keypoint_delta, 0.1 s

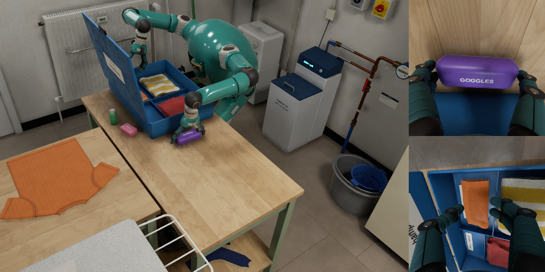R -333 993 1726, -25 95 -18, 78 31 54, 47, tips 0 -33 146, 12 31 147, -12 31 147. L -32 1103 1306, -9 99 15, -85 1 -53, 126, tips 0 82 141, 12 -80 143, -12 -78 144. Base. Camera 1925, 3 64 77, 100 -4 0

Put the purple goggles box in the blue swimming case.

R500500500496499498503501502t500500500m500500500 L500495500504501501496501497t500501500i500501501m500498499 B500500500
